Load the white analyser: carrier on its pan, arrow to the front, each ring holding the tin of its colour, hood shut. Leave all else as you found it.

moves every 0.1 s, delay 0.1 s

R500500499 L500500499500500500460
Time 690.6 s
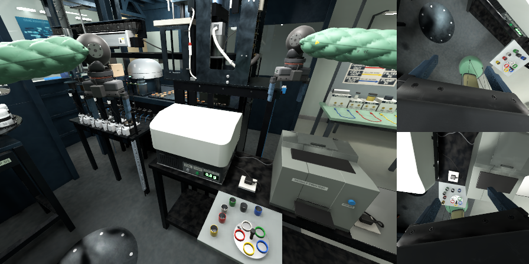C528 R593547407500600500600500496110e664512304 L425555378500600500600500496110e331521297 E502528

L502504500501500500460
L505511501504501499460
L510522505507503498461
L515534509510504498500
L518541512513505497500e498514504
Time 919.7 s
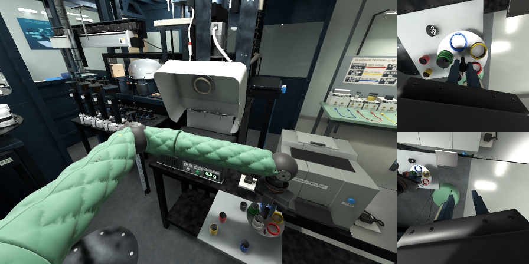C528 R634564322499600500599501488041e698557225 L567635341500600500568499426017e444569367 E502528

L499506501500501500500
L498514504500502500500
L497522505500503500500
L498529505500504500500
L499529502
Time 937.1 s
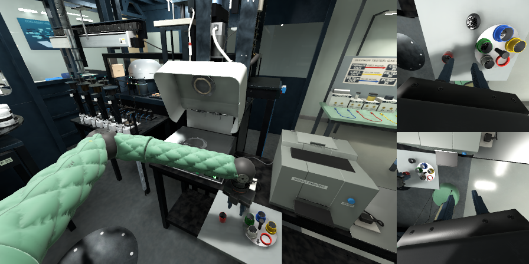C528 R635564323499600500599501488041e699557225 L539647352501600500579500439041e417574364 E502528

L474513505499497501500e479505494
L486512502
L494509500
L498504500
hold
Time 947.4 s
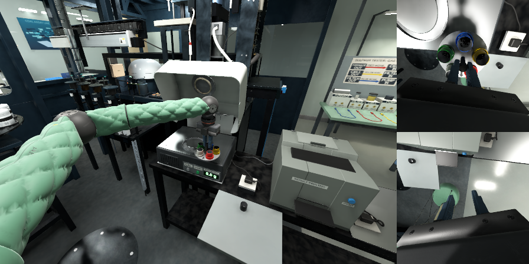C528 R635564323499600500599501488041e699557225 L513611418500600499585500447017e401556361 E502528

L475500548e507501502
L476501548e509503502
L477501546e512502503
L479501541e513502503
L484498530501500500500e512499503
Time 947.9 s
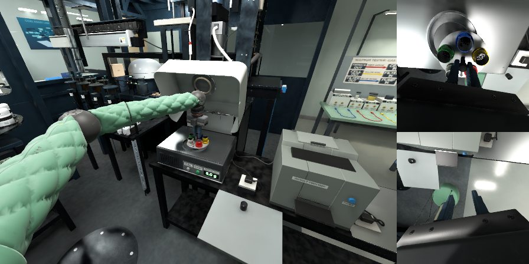C528 R635563323499600500599501488041e699557225 L500611444500600499585500447017e404556362 E502528

L490499518
L495500508
hold
L499500499
hold
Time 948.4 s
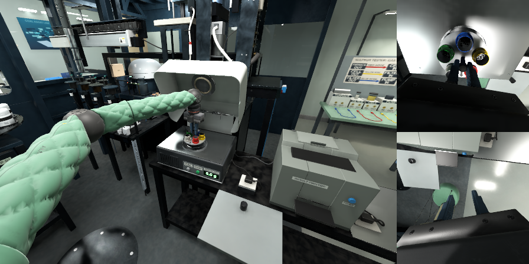C528 R635563322499600500599501488041e699557225 L496611452500600500584500446017e407556362 E502528

hold
hold
L501504499
L501509498
L501510498
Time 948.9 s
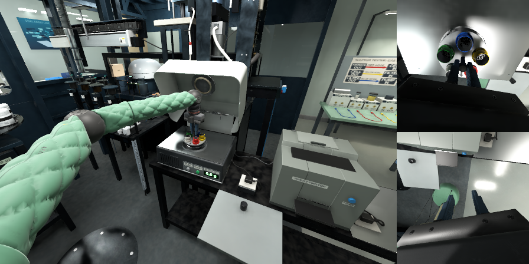C528 R635563323499600500599501488041e699557225 L497612452500600500584500446017e407556363 E502528

L500509499
L499508499
L499506499
hold
L499501498500500500521
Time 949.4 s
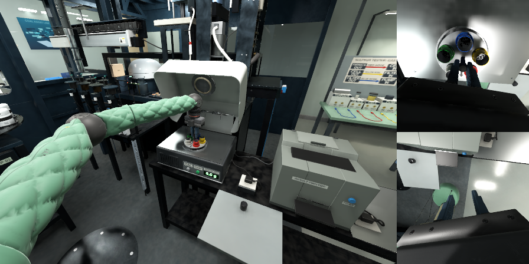C528 R635563322499600500599501488041e699557225 L497617452500600500584500446017e408559363 E502528

hold
hold
hold
L499499499
L499493499
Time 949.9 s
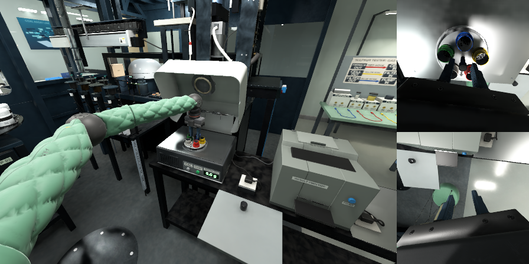C528 R635563323499600500599501488041e699557225 L497617452500600500584500446038e407559363 E502528

L498484498501500499540
L495473494503498497540e490488498
L490466488505495495540e476484493
L485464483508492493540
L482467479510491491535
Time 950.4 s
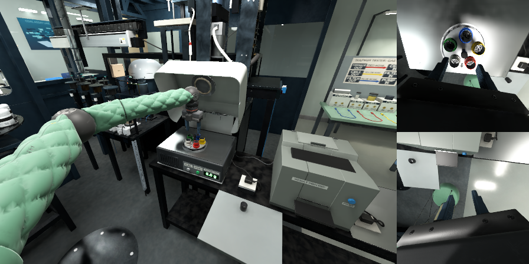C528 R635564322499600500599501488041e699556225 L494604448505600506587499451076e401554360 E502528

L481466477510490490500
L482467478510490490500
L482467479510490490500
L483470480509491491500e464493479
L486478484507494493500
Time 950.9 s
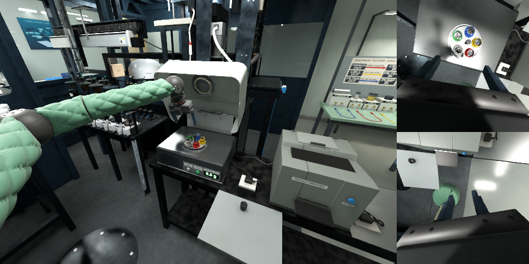C528 R635564323499600500599501488041e699557225 L484584436520593530594489469100e371550347 E502528

L491486489504496496500
L496494494
L498498498
hold
L499500500
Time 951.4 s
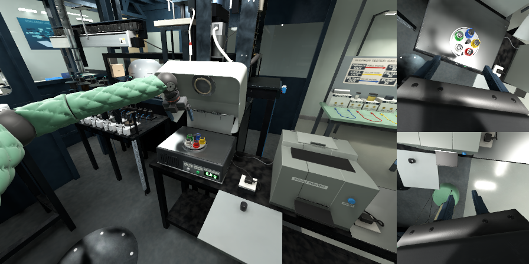C528 R635564323499600500599501488041e699557225 L482580433522591534595487472100e367549344 E502528

hold
hold
hold
L498492499502498498500
L497481500504496496500
L495466502507494494500
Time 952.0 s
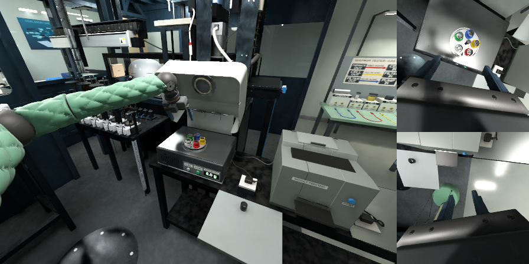C528 R635564323499600500599501488041e699557225 L482579434523591536595486473100e367549344 E502528

L493454503509492492500e491486492
L492447504510490491500
L492444504510490490500
L492444504511490490500e493488493
L492446505511490491500e495486494
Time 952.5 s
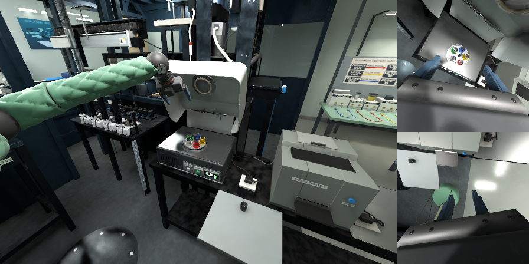C528 R635564323499600500599501488041e699557225 L479553436529579554596475485100e362542339 E502528

L495447508509491492500e501485498
L499456512506494494500e508486503
L506465522504496496500
L511478528
L511493524501500500500
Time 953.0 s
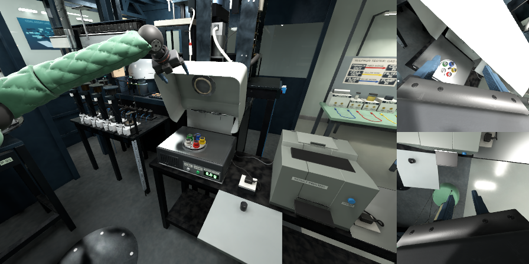C528 R635564323499600500599501488041e699557225 L478527443530567568593465494100e364534340 E502528

L505506513
L497516496501502498500
L492524481501504496500e480516490
L489536474500505495500
L489543471500506495500
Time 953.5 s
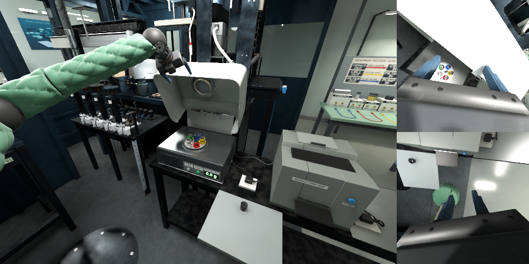C528 R635564323499600500599501488041e699557225 L480533445535565568591461490100e361541339 E502528

L489549471501507495500
L491552474501508495500e469533477
L493552478502508496500e475530479
L494553480503507498500e478529480
Re500500502 L494556482503507499500e481529481
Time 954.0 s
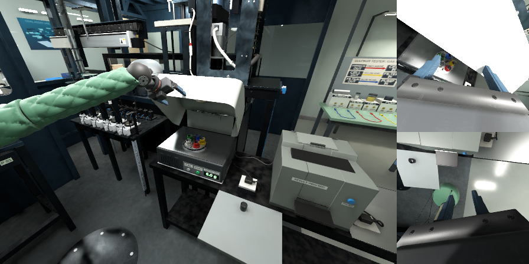C528 R635564323499600500599501488041e699557225 L475555432550558564585452477100e347555328 E502528

L496554485504508499500e484526482
L496556487505508501500e487525484
L497556489506508503500e492523488
L499556491507508504500e494522490
L499556493508508504500e495519491
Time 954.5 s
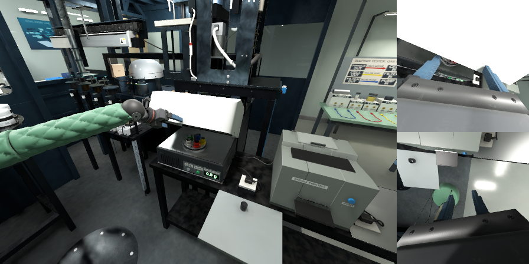C528 R635564323499600500599501488041e699557225 L472584424561552560579454459100e338569317 E502528

L499555496508507505500
L499553498507506505500
L500553500507506505500
L501550502506505505500
L501537502505503504500
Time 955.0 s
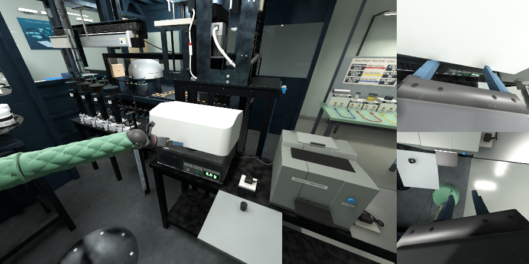C528 R635564323499600500599501488041e699557225 L472614422565549558575468443100e337581314 E502528

L500526501503502503500e504507503
L499517501502502502500
L500512501502501502500
L500509500
L500506500
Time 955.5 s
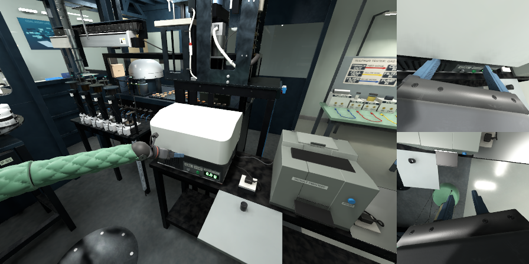C528 R635564323499600500599501488041e699557225 L473628423565549558574476438100e339586315 E502528

L500505500501501500500
L500505500501501501500
L500505500
L500504500
L498503497501500500500
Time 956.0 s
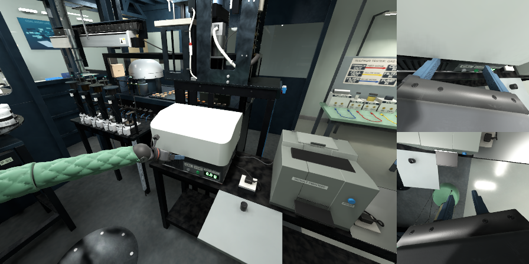C528 R635564323499600500599501488041e699557225 L473631424565549558574477437100e339587315 E502528

L496500493
L492492483
L488484474
L485477469
L485474467
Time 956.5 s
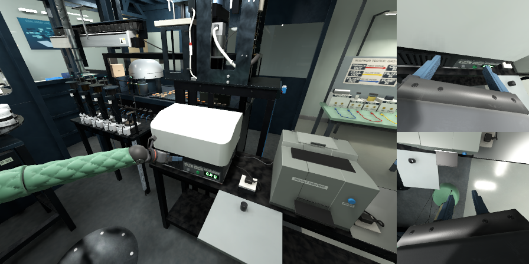C528 R635564323499600500599501488041e699557225 L470628417565549558574478437100e335586310 E502528

L488479473e485483482
L492486482e491487489
L497493491
hold
hold
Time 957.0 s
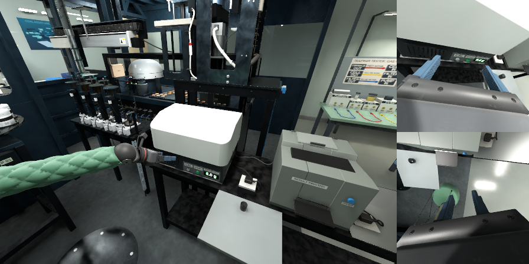C528 R635564323499600500599501488041e699557226 L465618406565549558574477437100e327580301 E502528

hold
hold
hold
hold
hold
